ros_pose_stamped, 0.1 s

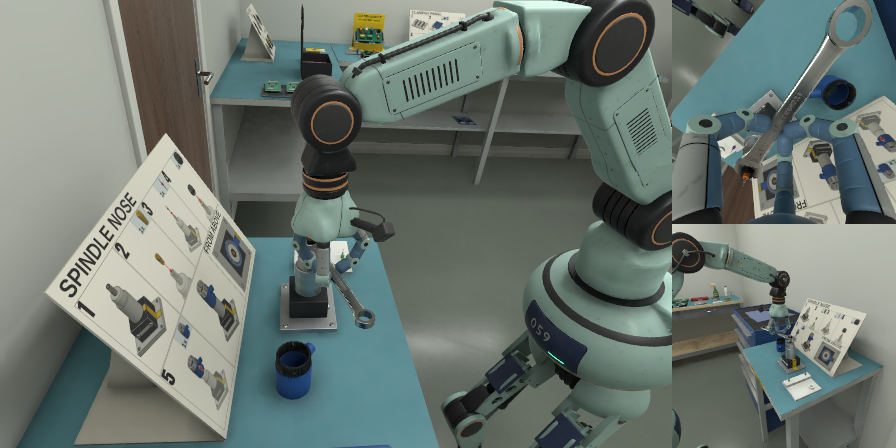R 544 -65 148, -6 1 -100, 100 8 -6, 10, tips 0 -23 133, 7 5 132, -6 5 132. Camera 735 379 553, -34 -77 -54, -93 37 7
pose: {position: {x: 0.5442, y: -0.0651, z: 0.1477}, orientation: {x: -0.679, y: -0.734, z: 0.017, w: 0.027}}
gripper: {position: 0.0098}
thumb: {thumb_x: 0.0000, thumb_y: -0.0234, thumb_z: 0.1328}
index: {index_x: 0.0065, index_y: 0.0045, index_z: 0.1323}
middle: {middle_x: -0.0058, middle_y: 0.0046, middle_z: 0.1321}

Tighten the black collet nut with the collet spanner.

pose: {position: {x: 0.5626, y: -0.0692, z: 0.1483}, orientation: {x: -0.752, y: -0.659, z: 0.012, w: 0.029}}
gripper: {position: 0.0000}
thumb: {thumb_x: 0.0000, thumb_y: -0.0189, thumb_z: 0.1305}
index: {index_x: 0.0025, index_y: 0.0019, index_z: 0.1289}
middle: {middle_x: -0.0027, middle_y: 0.0019, middle_z: 0.1292}
